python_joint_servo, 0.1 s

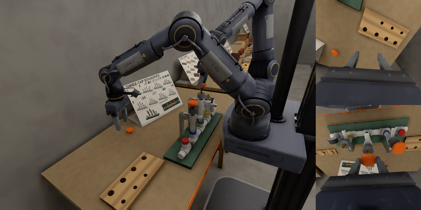R joints -62 22 -6 113 -27 56 71, 307 41 318, 26 0 -96, 0 100 -1, 46. L joints 14 35 -10 73 -14 65 1, 522 419 241, 0 0 -100, -30 95 -1, 56. Torso joints 597. Base. Camera 19 824 628, 53 -72 -45, -83 -55 -9
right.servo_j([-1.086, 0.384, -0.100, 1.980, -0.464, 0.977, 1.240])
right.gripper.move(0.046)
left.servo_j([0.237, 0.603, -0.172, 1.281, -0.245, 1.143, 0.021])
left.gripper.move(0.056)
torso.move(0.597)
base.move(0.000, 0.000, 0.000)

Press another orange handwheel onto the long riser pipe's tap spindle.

right.servo_j([-1.086, 0.393, -0.101, 1.987, -0.467, 0.961, 1.248])
right.gripper.move(0.036)
